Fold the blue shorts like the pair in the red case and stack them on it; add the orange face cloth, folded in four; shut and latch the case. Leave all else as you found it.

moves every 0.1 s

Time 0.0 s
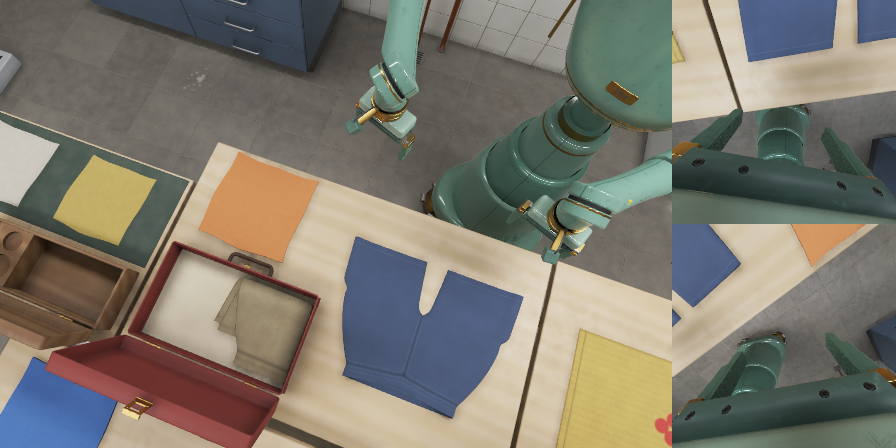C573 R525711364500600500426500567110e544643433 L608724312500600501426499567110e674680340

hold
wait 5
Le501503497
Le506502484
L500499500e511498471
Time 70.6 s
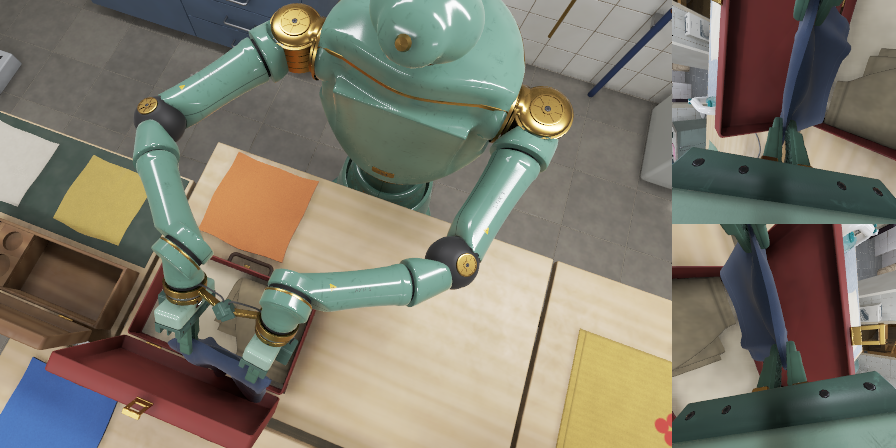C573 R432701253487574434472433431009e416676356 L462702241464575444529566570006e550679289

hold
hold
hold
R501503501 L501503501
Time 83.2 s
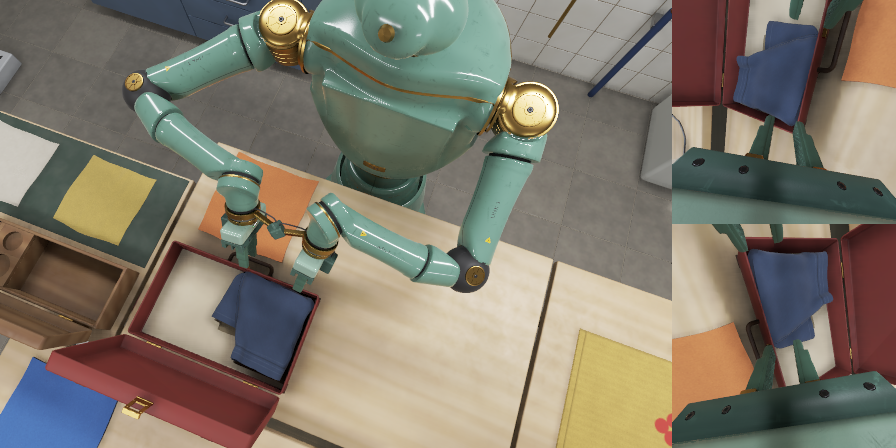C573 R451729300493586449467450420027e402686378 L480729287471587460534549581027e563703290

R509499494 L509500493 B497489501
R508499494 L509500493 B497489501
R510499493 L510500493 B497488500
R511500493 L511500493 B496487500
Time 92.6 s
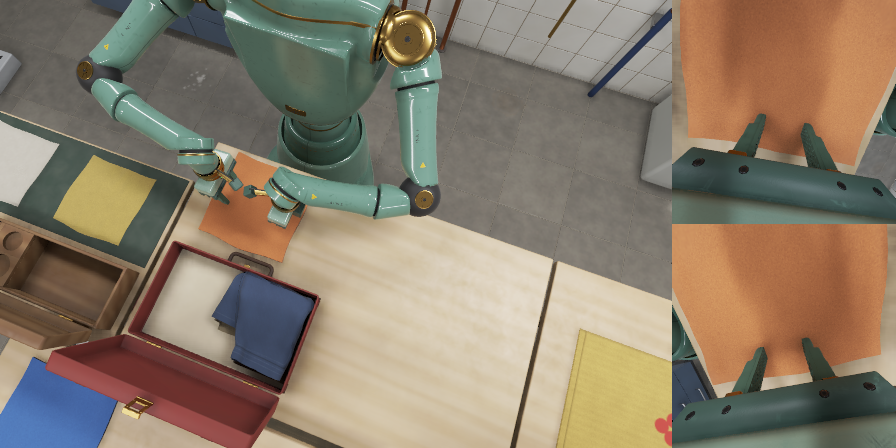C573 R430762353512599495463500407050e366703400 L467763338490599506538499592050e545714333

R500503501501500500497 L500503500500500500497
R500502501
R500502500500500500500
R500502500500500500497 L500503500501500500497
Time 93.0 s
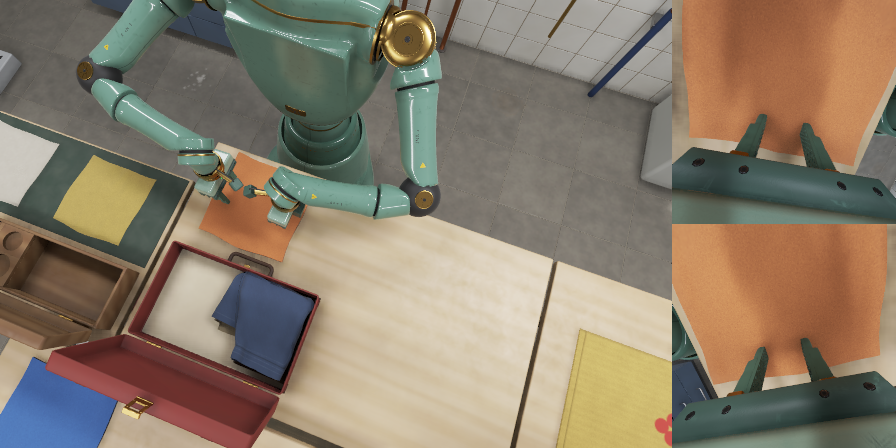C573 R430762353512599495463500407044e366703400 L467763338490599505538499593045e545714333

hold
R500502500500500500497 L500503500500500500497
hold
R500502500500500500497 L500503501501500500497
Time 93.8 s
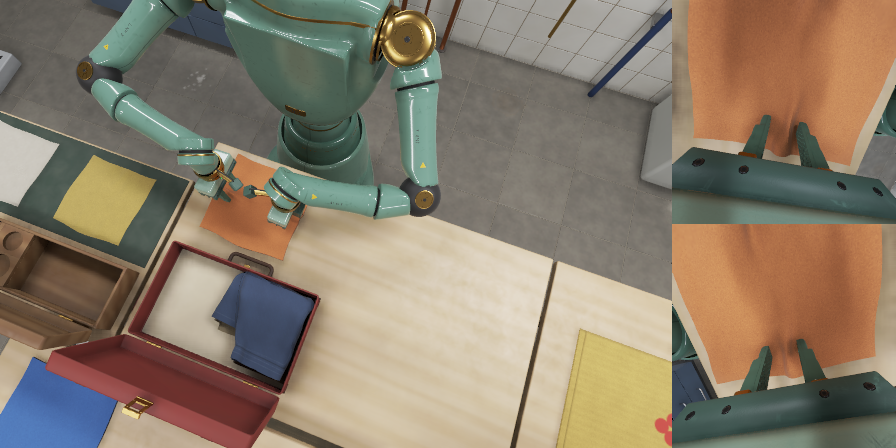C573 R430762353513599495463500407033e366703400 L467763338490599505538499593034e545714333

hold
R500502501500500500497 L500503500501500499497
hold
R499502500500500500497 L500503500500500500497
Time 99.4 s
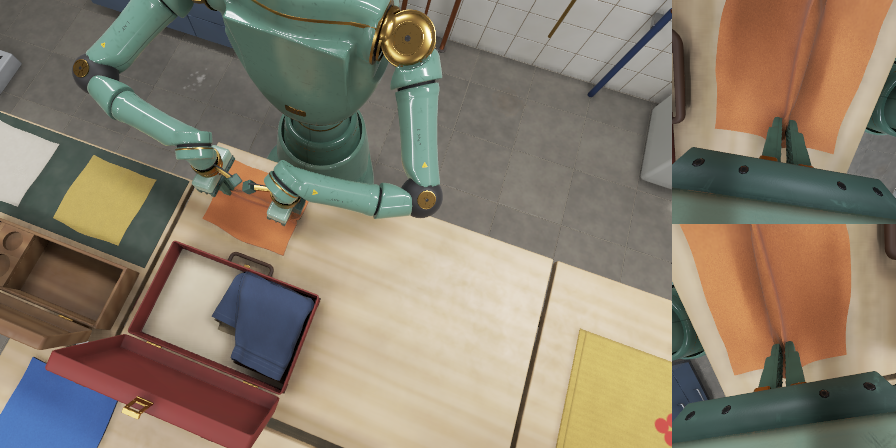C573 R430755352511599492463497407006e365700399 L467756337488599502538502593008e545711331

R499480498498500501500 L500480498498500501505
R499480498497500501500 L499480498498500501505
R499481498496500501500 L498481497497500501500
R499482498496500502500 L498483496496500501500
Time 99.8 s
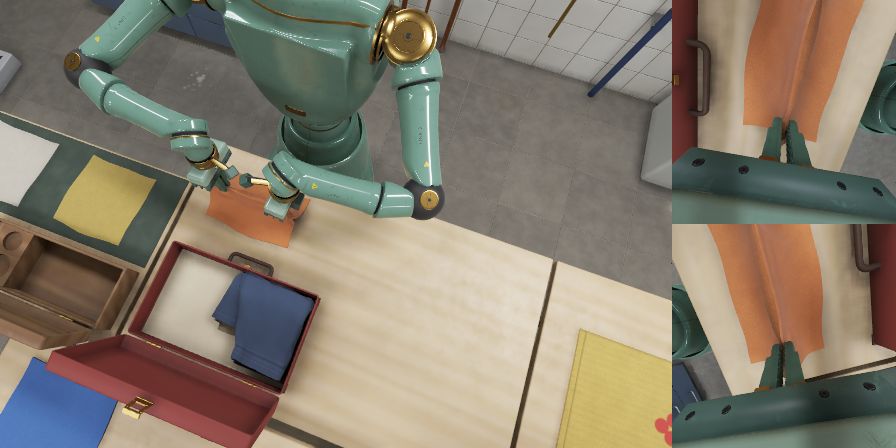C573 R429747351510599487463491408006e364695398 L466748336487599498538507592009e545706328

R499482496496500502505 L498483495495500502500
R498482493495500503500 L497482494494500502500
R496482491494500503500 L496482492494500502500
R495482489493500502500 L496483490494500502500
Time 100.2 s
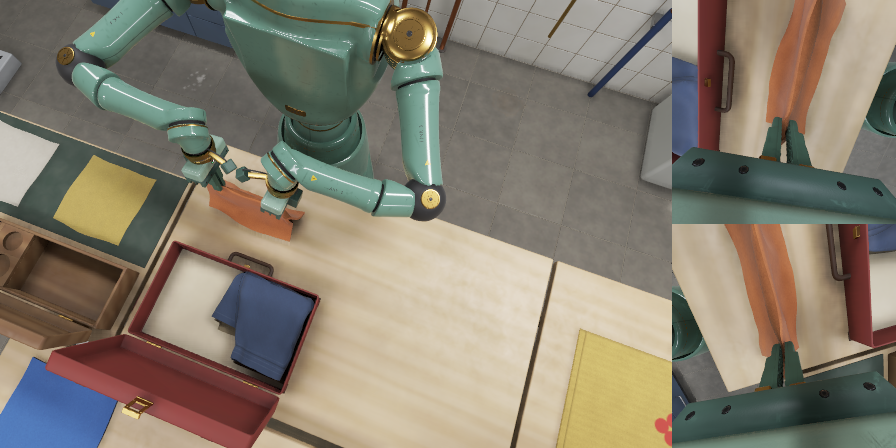C573 R428739347506598479463483409005e363690397 L465740332484598490537516592009e544701326

R495484487493500502500 L496485488494500503500e499497498
R496486488494500503500 L495488488494500503500
R495490488494500503500 L495491488493500502500
R495493488493500503500 L495492487493500502500
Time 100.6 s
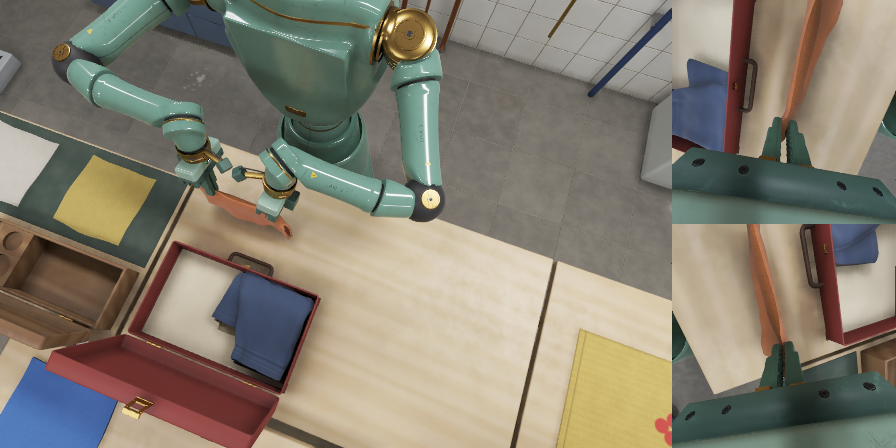C573 R426734342502595470464473411005e363687396 L463735327480596480536526589009e543700325

R494495488493500503500 L494494486493500503500
R494495486493500503500 L494496485493500503500
R493497484492500503500 L494497484493500503500
R493498485493500503500 L494497484493500503500
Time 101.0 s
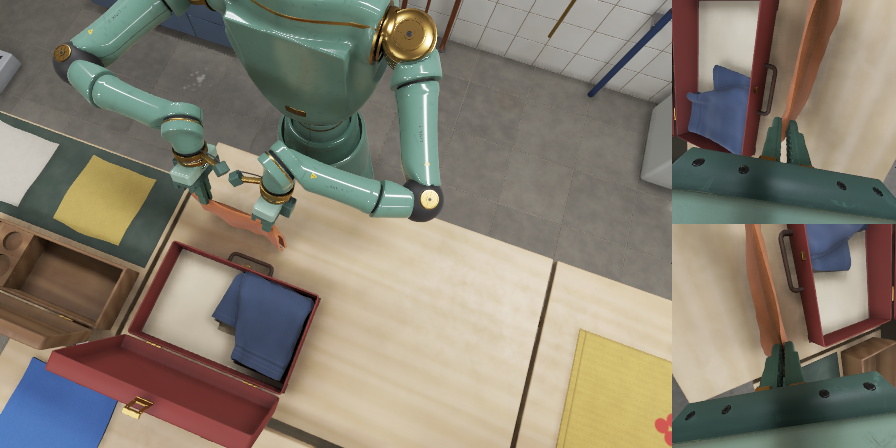C573 R423732335498592460466462414005e363688396 L460734320476593471535536586009e543701326

R495499491 L497498490495500502500
R499499497498500500500
hold
hold
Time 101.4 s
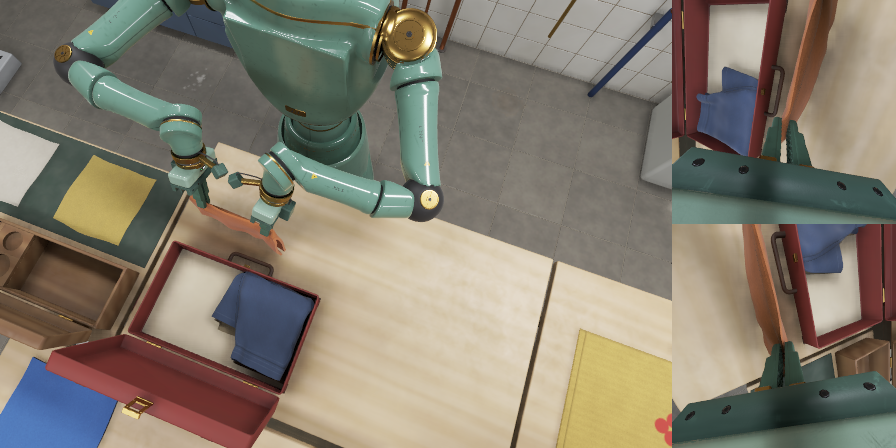C573 R422732334498591458466460415005e363688397 L459733318475591468535539585009e543701326

hold
hold
hold
hold
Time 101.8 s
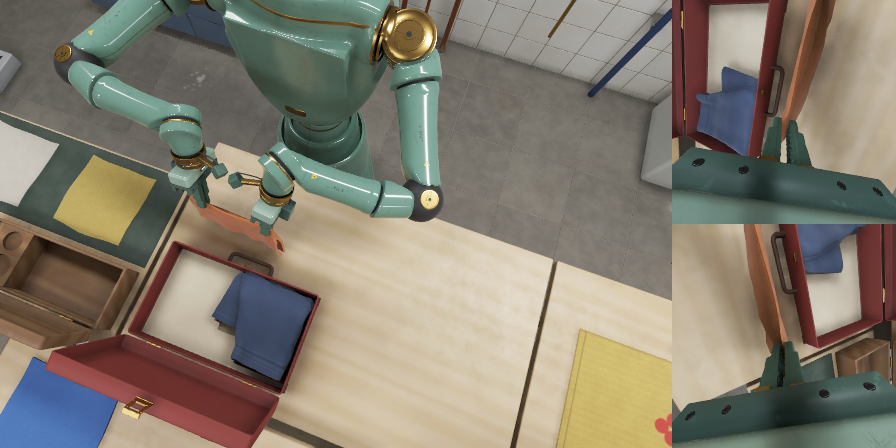C573 R422732334498591458466460415005e363688397 L459733318475591468535539585009e543701326

hold
hold
hold
hold
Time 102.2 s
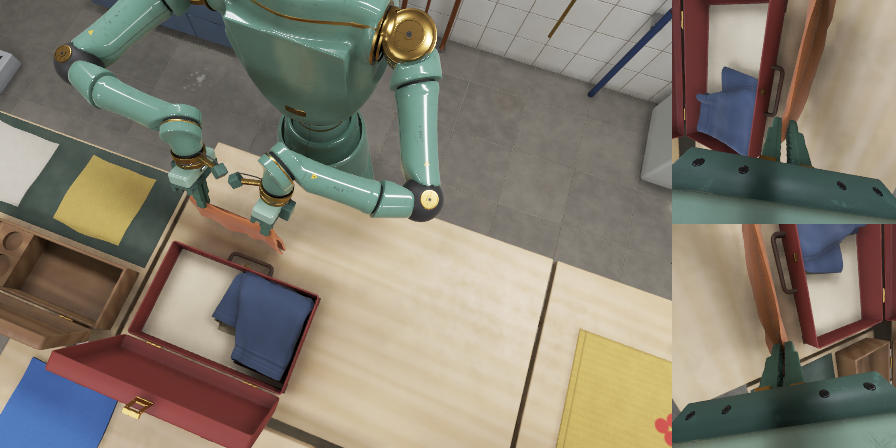C573 R422732334498591458466460415005e363688397 L459733318475591468535539585009e543701326

hold
hold
hold
hold
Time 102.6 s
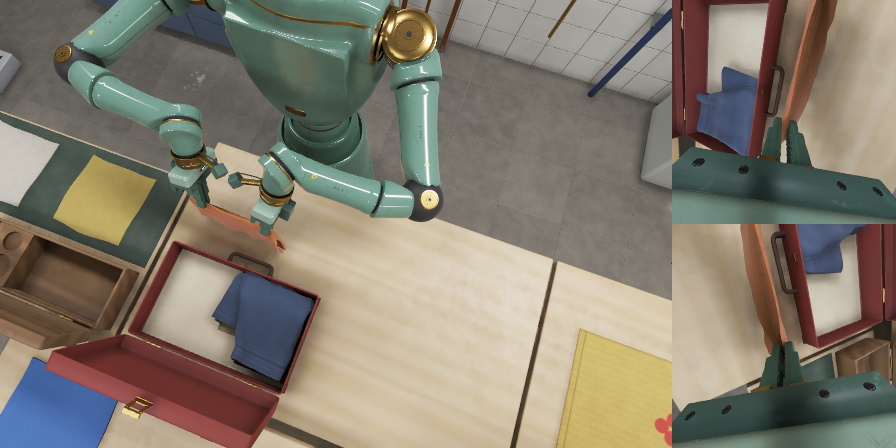C573 R422732334498591458466460415005e363688397 L459733318475591468535539585009e543701326

hold
hold
hold
hold
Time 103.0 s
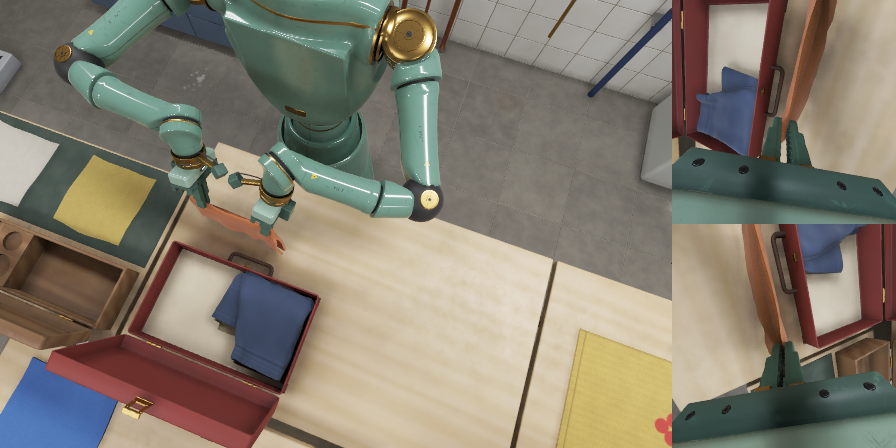C573 R422732334498591458466460415005e363688397 L459733318475591468535539585009e543701326

hold
hold
R498501496499500501500 L498501495
R496503492 L496503491499500500500
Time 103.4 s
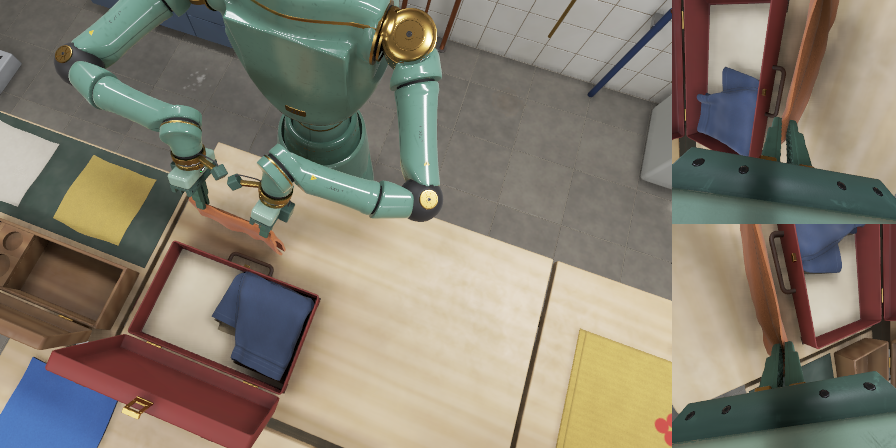C573 R422733333497590457466459415005e363689396 L459734317475591468535539585009e543702326

R496506492 L496504491
R498507495498500501500 L498505494498500501500
R501508500 L501508500
R503509505498500501500 L503509506498500501500
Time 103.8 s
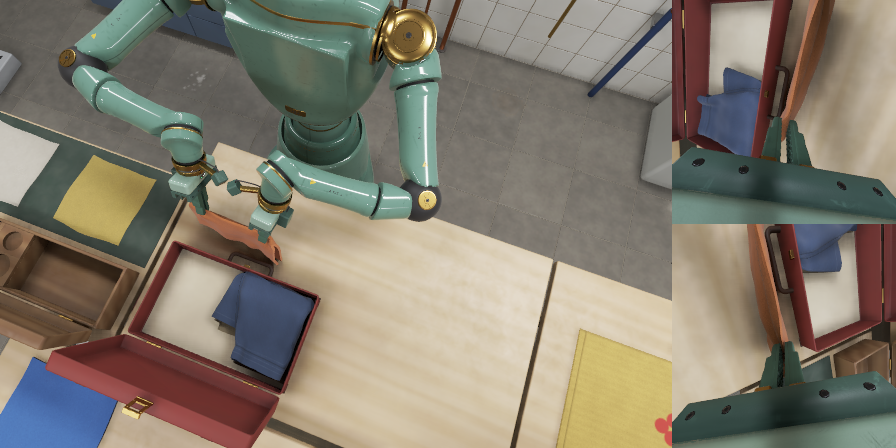C573 R421736331496590456467457416005e364691397 L458737315474591467534541584009e543704327

R504509509498500501500 L504509509497500501500
R505507512497500501500 L504507512e505510506
R505505514 L505505514498500501500
R506505516498500501500 L507505516498500501500
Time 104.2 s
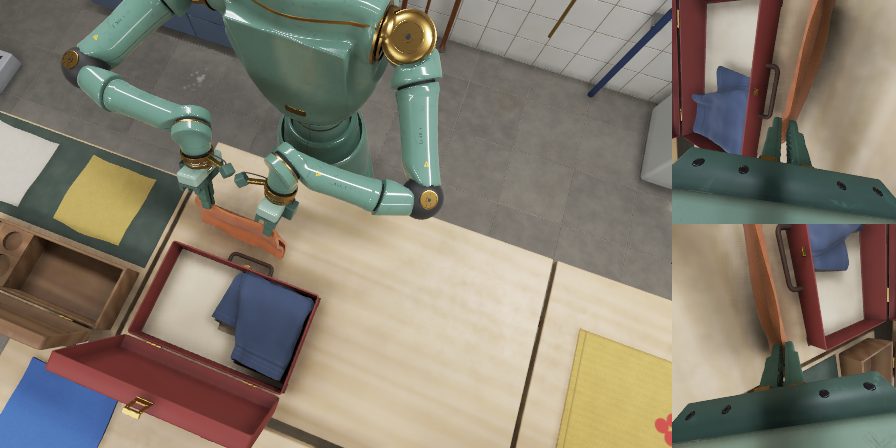C573 R423739336495588453467454418005e363694398 L460740321472589463534545583009e545708329

R506506515498500501500 L507507515498500501500
R506508514498500501500 L507508515498500501500
R505509513498500501500 L506508514498500500500
R505511513497500501500 L506508514497500500500
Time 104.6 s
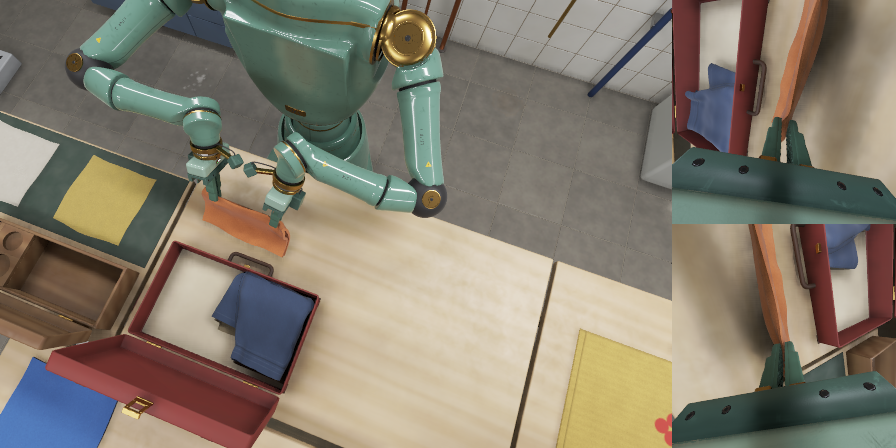C573 R426743342494586450468451419005e363697400 L463744327471587461533548581009e548711331

R505511513497500501500 L506509514497500501500
R504510514497500501500 L506510514498500501500
R504509514 L505510514498500501500
R504509513498500501500 L505510513498500501500
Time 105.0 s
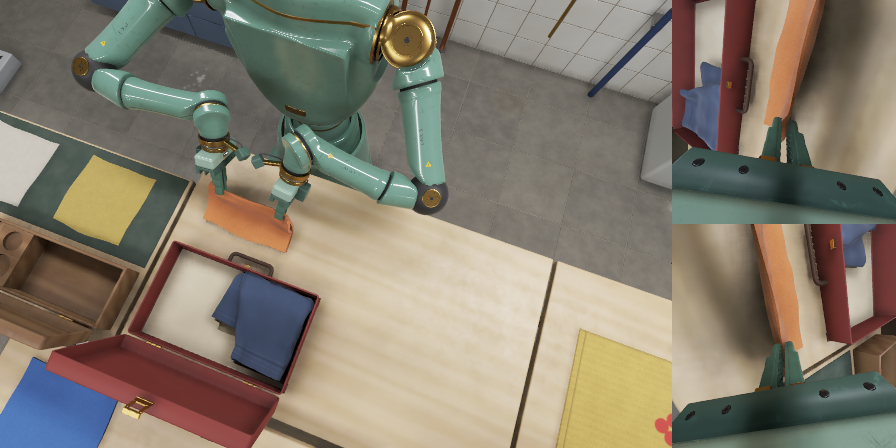C573 R428748348493584447468447421005e364701402 L465748333470585457532551580009e550715334

R504509513498501501500 L506510513498500501500
R505508513498501501500 L506509513498500500500
R505509513498500502500 L505509513498500500500
R505510512 L504510512498500500500
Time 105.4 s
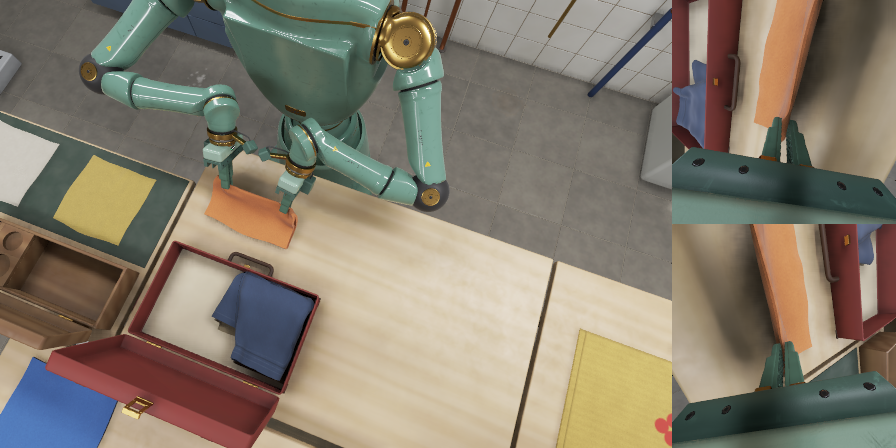C573 R430752354491583444469445423005e365706404 L467752338469584455532554578009e551719337

R505510511498500501500 L504509511498500501500
R504509510 L504508510498500501500
R504507509498500500500 L504508510
R504506508498500501500 L503507509499500500500
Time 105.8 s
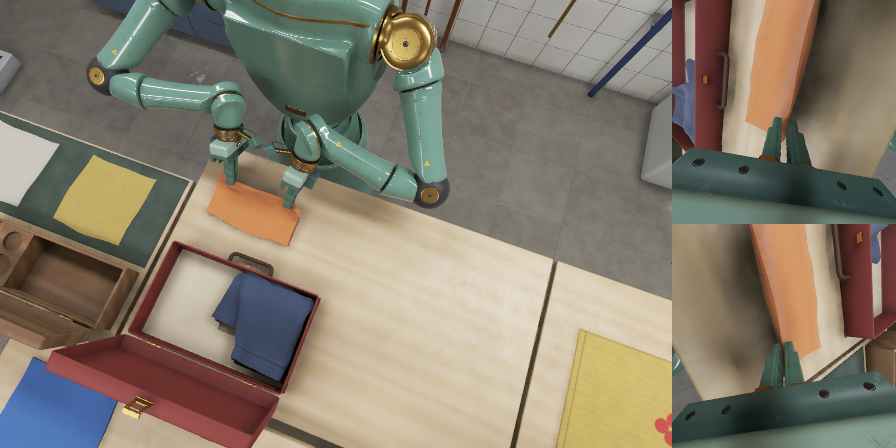C573 R432755358491581442470442424005e366710406 L469756342468582453531556577009e553722340

R504506507 L503506507499500501500
R503506506499500500500 L502506506499500501500
R502504504 L501503504
hold
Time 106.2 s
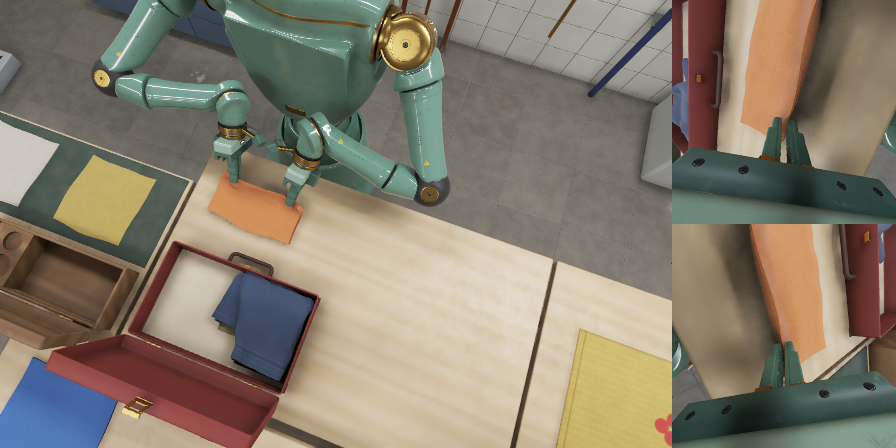C573 R433758360491580441470441425005e367713407 L470758344468581452531557576009e553724342

hold
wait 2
R500499500500500500523 L500500500500500500519
hold
R500499501 L500499501
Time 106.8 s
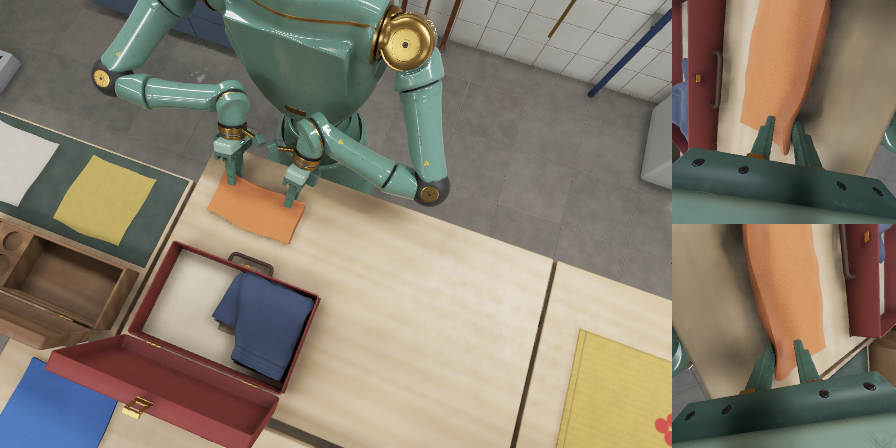C573 R433758360491580441470442425028e367713407 L470758344468582452531557576028e553724342

hold
R500499501
R501498501 L501499501
R501497502 L502498502
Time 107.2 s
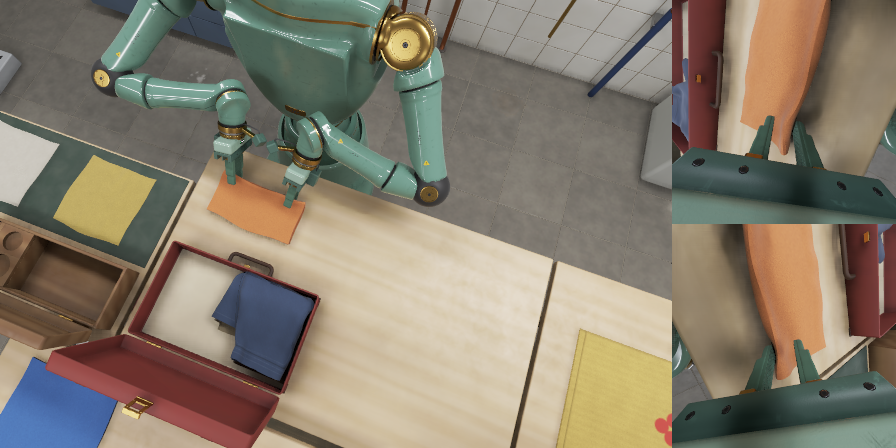C573 R433757360491580441470442425028e367713407 L470758345468582452531557576028e553724342

R502497504502500500500 L502496503502500499500
R503495507504500499500 L502495506503500498500
R505493510504500498500 L503494509504500498500
R505493511504500498500 L504493510504500498500
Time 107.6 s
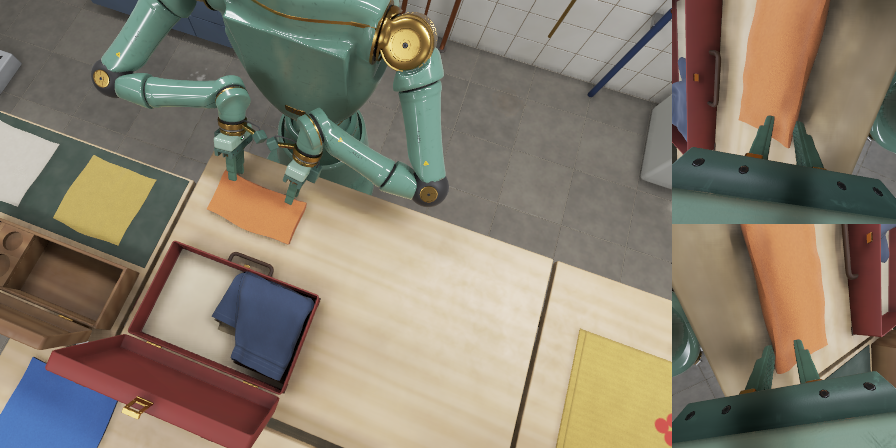C573 R434755363492583445469445422028e368712406 L471756347469584455532553578028e553724342

R505492510504500499500 L503491510504500498500
R504491507505501499500 L502490507504500498500
R503491505506503498500 L503490506505500498500
R501490503508505498500 L505488504507500498500
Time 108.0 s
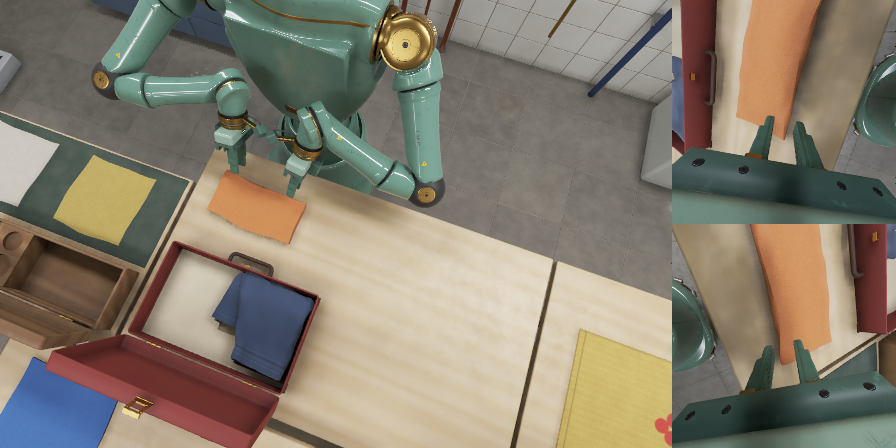C573 R436752366493587451466452419028e369711404 L472752350472588461534547582028e551724341

R501489502510506498500 L507486502507500497500
R501489501510506498500 L508484499507500497500
R501489500510506498500 L508483497508500497500
R503488500510507497500 L509482496508500496500
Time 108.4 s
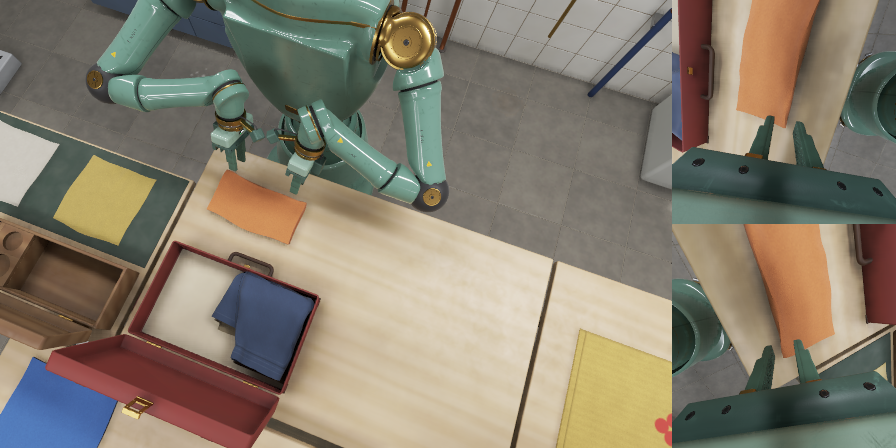C573 R436747366492593465457465416028e370705397 L475745350475593472536536586028e551717336

R504488500510507497500 L510482496508500496500
R503491499510507498500 L510483495507499497500
R503493498509508498500 L510485495506498497500
R503494497507510497500 L511487493504497497500
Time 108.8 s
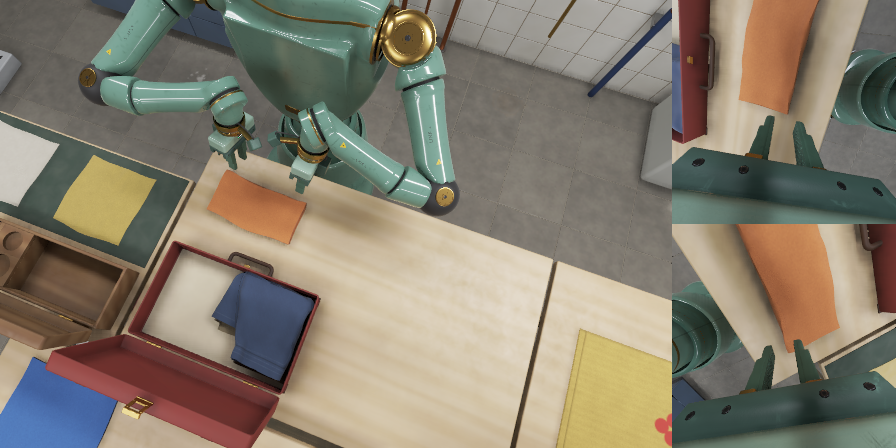C573 R438743366493598480447479418028e371698391 L480738348480596481536525590028e554707331

R503493495506511496500 L513488490503495497500
R504494492505512496500 L515489488502494496500
R505494490505513497500 L516489487502494496500e512484497
R504495489505513497500 L516489487502494497500e514487499
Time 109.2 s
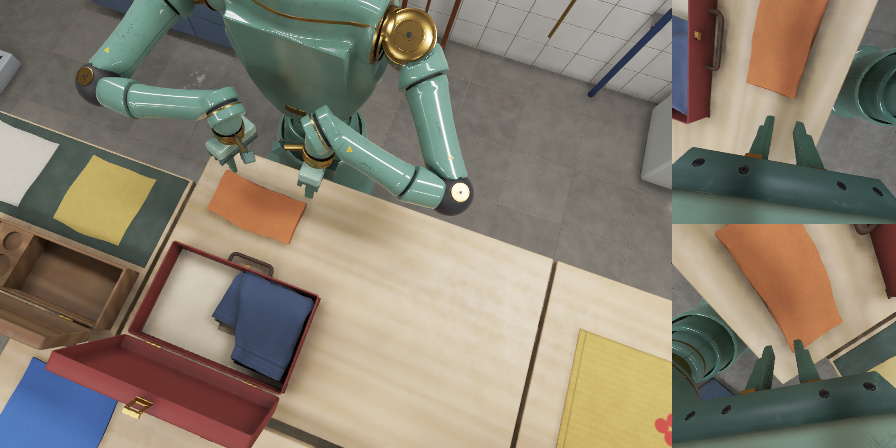C573 R439740362495599489432489428028e373693388 L486733343487598483530520593028e559700329

R505495487505513496500 L517489486502494497500e515486500
R506496486505512496500 L518490484501495496500
R506498484505512497500e508501494 L519490482501495496500
R505499486503510497500 L515492486501495497500
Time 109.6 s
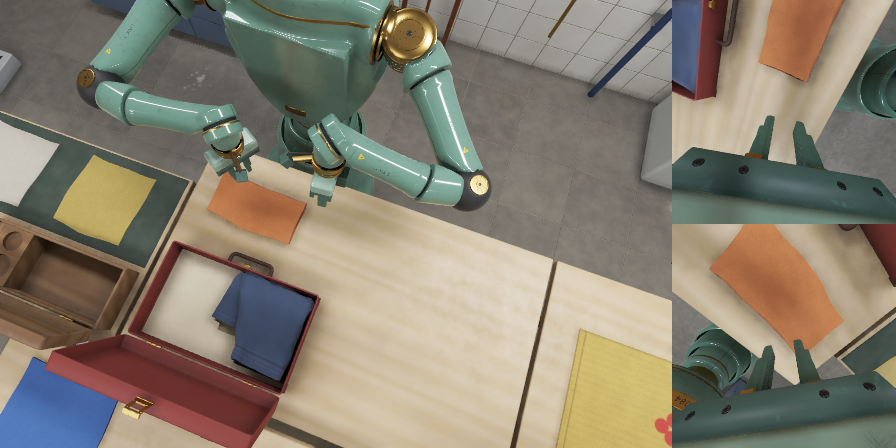C573 R442739356500600498419498442028e376692385 L494729336493599485523516596028e566693329

L507496494
hold
R500500501500500500500 L500500501500500500500
hold
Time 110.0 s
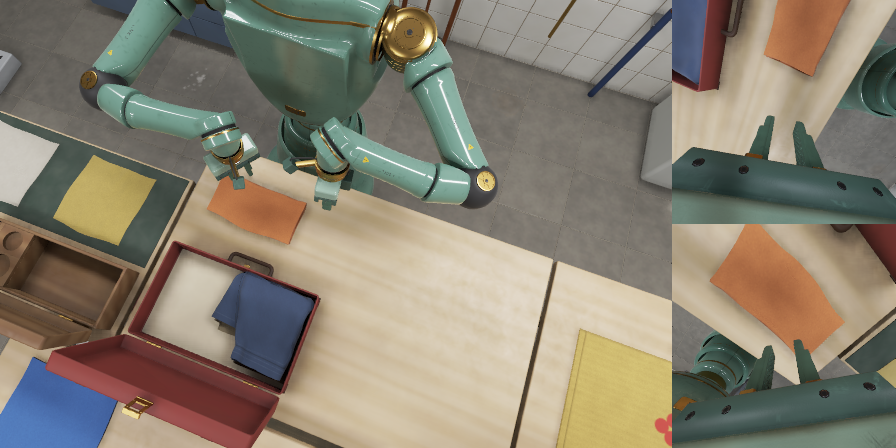C573 R442739354501600499416500446028e376693385 L495728335494599485521515597028e568692330

hold
hold
R500500498500504500540
R501501495500509500540
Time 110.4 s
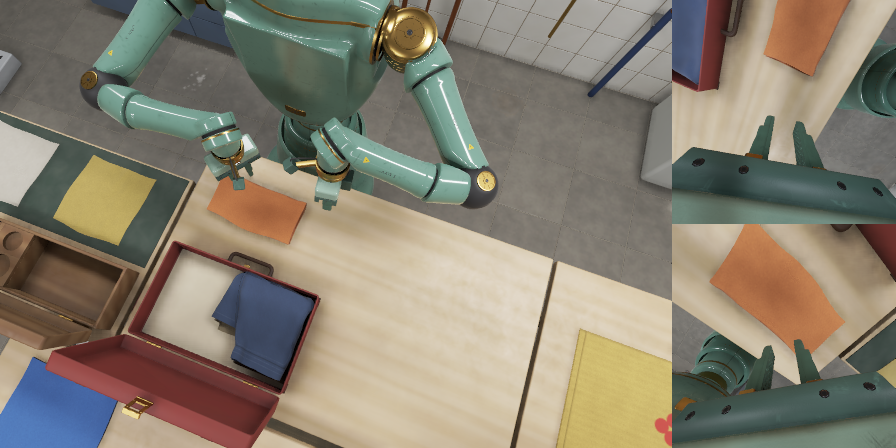C573 R442739354501600499415501448043e376692384 L495728335494599485521515597028e568692330

R502502494500511500540
R503503494500512500516
R504503493500514500500
R504504493500515500500
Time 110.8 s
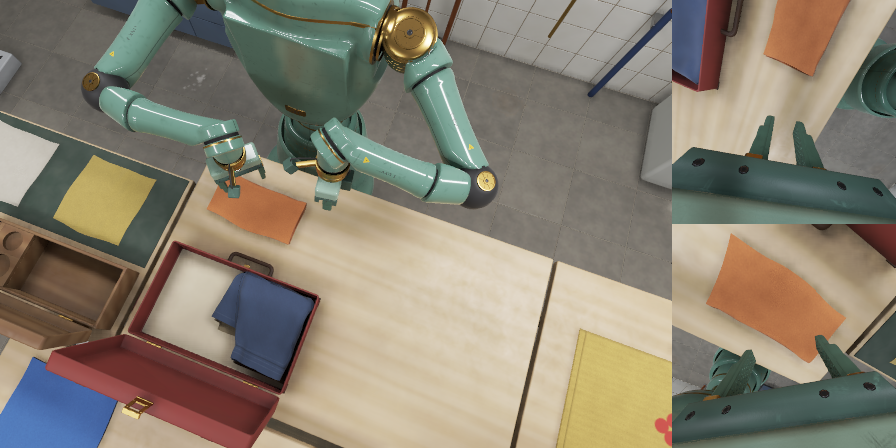C573 R443740351501600499406500465084e378691383 L495728335494599485521515597028e568692330

R504506493499517500500
R504507493499517500500
R504507494500517500500e506504497
R504508494500518500500
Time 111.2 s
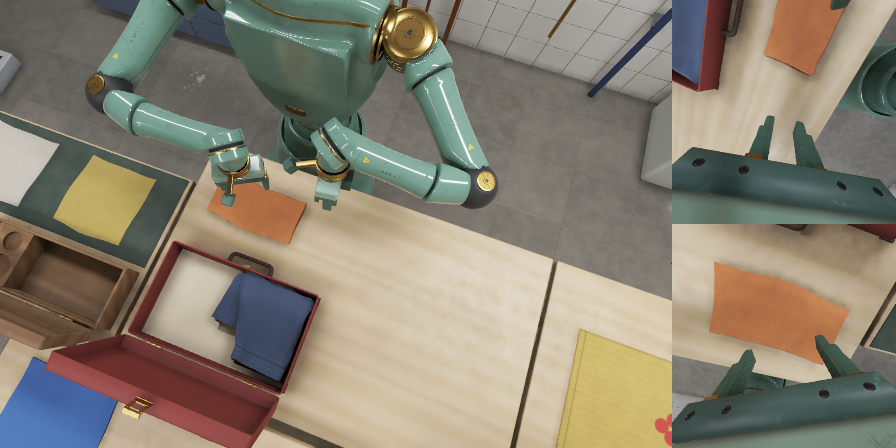C573 R445743348500600499401500490084e381692381 L495728335494599485521515597028e568692330

R503510494500519500500
R502511495500518500500
R502510496499518500500
R502510497499517500500
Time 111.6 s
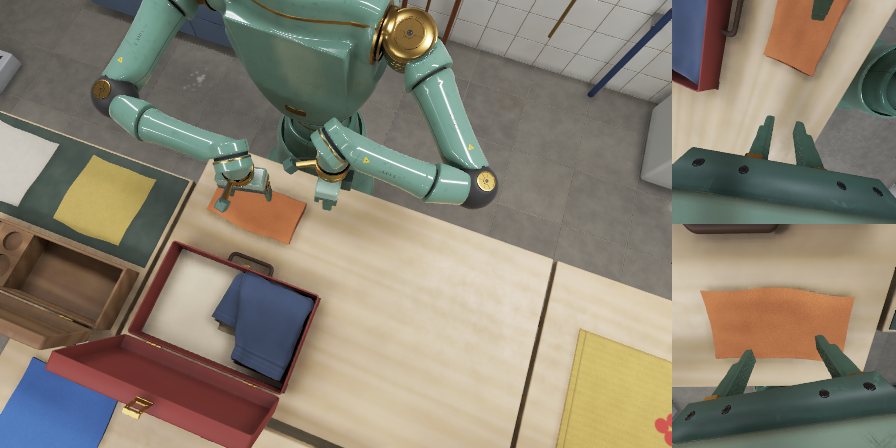C573 R446748345500600499402500518084e383693380 L495728335494599485521515597028e568692330

R501512498500513500500
R501513498500509500500
R501513498500506500500
R501514499500505500500
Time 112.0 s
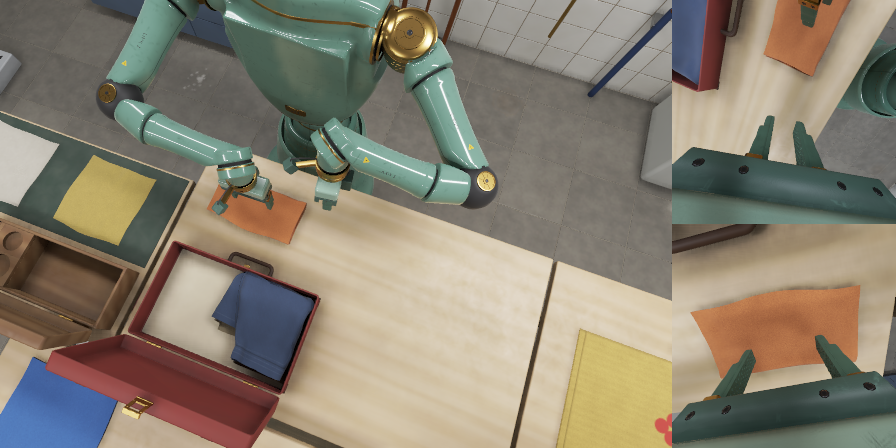C573 R447754344499600499406500534084e384696380 L495728335494599485521515597028e568692330

R501514499499504500500e503513503
R501513498499504500500
R501512499500503499500
R501510500500503500500
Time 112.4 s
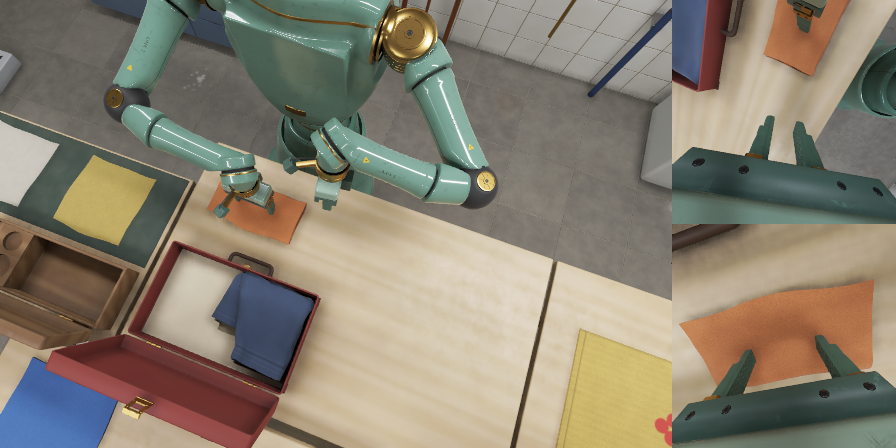C573 R447760343500600499408500539084e386700381 L495728335494599485521515597028e568692330

R500506501
hold
hold
R500502500
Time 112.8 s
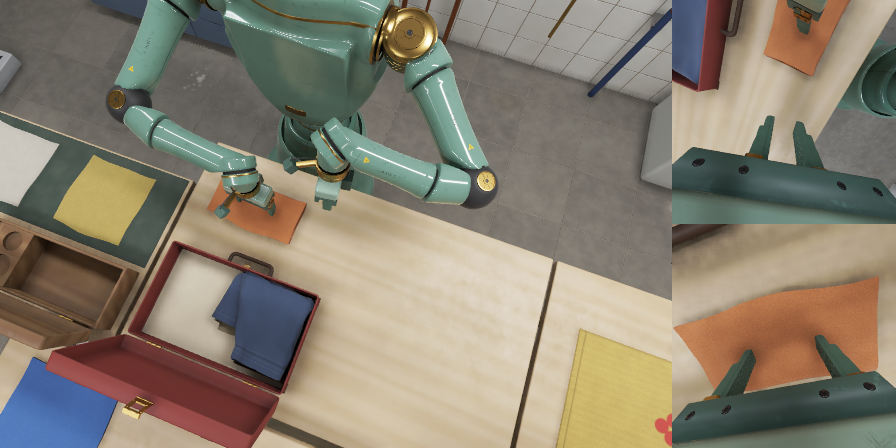C573 R447761343499600499409500541084e386701381 L495728335494599485521515597028e568692330

R500504500
hold
hold
hold
R500503501500500500497
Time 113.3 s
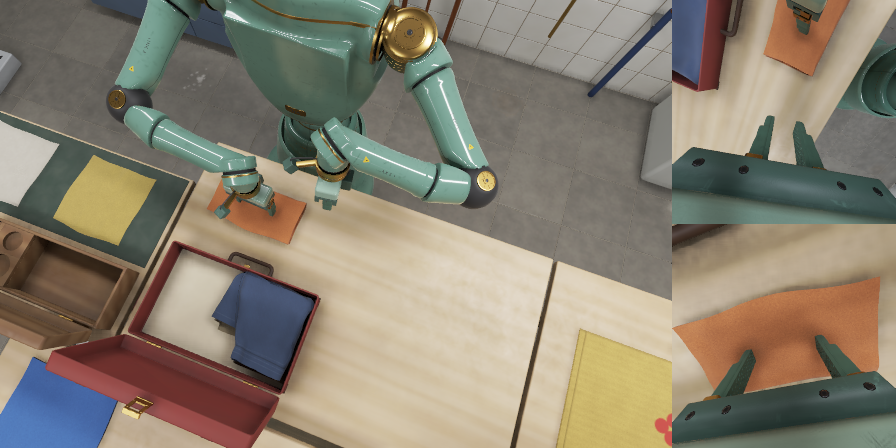C573 R447762343499600499409500541084e386701381 L495728335494599485521515597028e568692330

hold
R500503500500500500497
hold
R500503501500500500497
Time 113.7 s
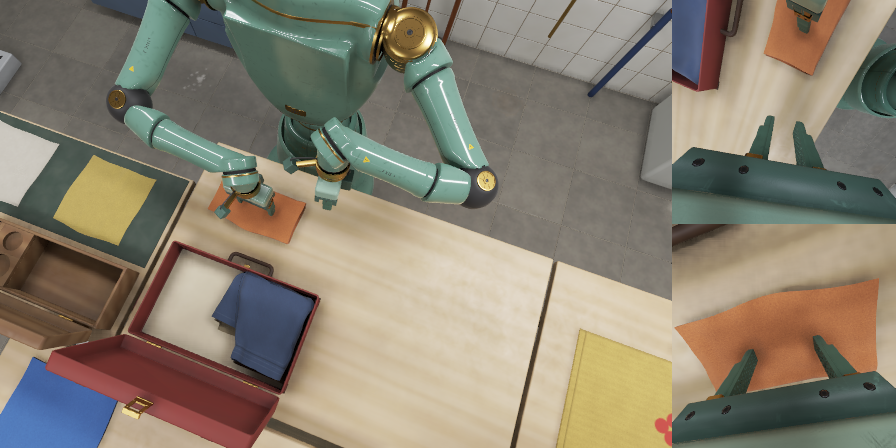C573 R447762343500600498409500540076e386701381 L495728335494599485521515597028e568692330

hold
R500503501501500500497
hold
R499503501500500500497
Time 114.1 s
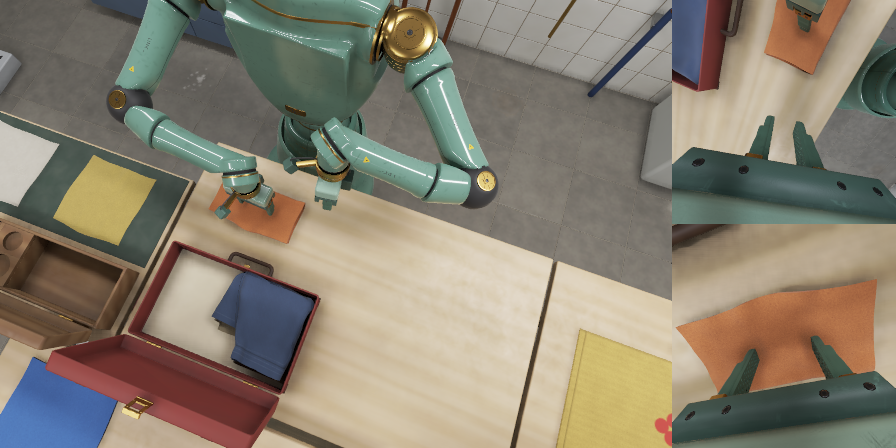C573 R447762343500600499409500540071e386701381 L495728335494599485521515597028e568692330

hold
R499503501500500500497
hold
R500503501501500500497
